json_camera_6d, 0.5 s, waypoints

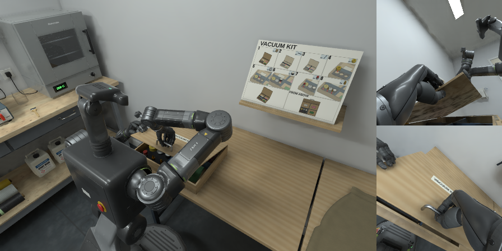R -127 95 1065, -6 89 46, 57 -34 74, 0, tips 14 42 123, 17 50 125, 5 49 123, -12 49 122, -30 55 110. L -268 36 1210, 81 31 -49, -11 91 39, 3, tips 15 -34 125, 24 -52 126, 4 -52 125, -12 -52 120, -27 -51 110. Base. Camera 903, -6 -80 -60
{"right": {"position": [-0.127, 0.095, 1.065], "rotation": [-0.816, -0.312, 0.487, 0.575, -0.343, 0.743], "gripper": 0.000, "thumb": [0.014, 0.042, 0.123], "index": [0.017, 0.050, 0.125], "middle": [0.005, 0.049, 0.123], "ring": [-0.012, 0.049, 0.122], "little": [-0.030, 0.055, 0.110]}, "left": {"position": [-0.268, 0.036, 1.210], "rotation": [-0.572, 0.260, -0.778, -0.114, 0.914, 0.389], "gripper": 0.003, "thumb": [0.015, -0.034, 0.125], "index": [0.024, -0.052, 0.126], "middle": [0.004, -0.052, 0.125], "ring": [-0.012, -0.052, 0.120], "little": [-0.027, -0.051, 0.110]}, "base": [0.000, 0.000, 0.000]}

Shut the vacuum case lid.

{"right": {"position": [-0.127, 0.094, 1.064], "rotation": [-0.809, -0.319, 0.494, 0.584, -0.340, 0.737], "gripper": 0.000, "thumb": [0.016, 0.067, 0.111], "index": [0.020, 0.036, 0.119], "middle": [0.005, 0.047, 0.122], "ring": [-0.012, 0.048, 0.120], "little": [-0.028, 0.049, 0.108]}, "left": {"position": [-0.268, 0.036, 1.211], "rotation": [-0.571, 0.256, -0.780, -0.116, 0.915, 0.386], "gripper": 0.024, "thumb": [0.015, -0.024, 0.124], "index": [0.024, -0.068, 0.126], "middle": [0.004, -0.067, 0.126], "ring": [-0.012, -0.066, 0.121], "little": [-0.027, -0.067, 0.110]}, "base": [0.000, 0.000, 0.000]}
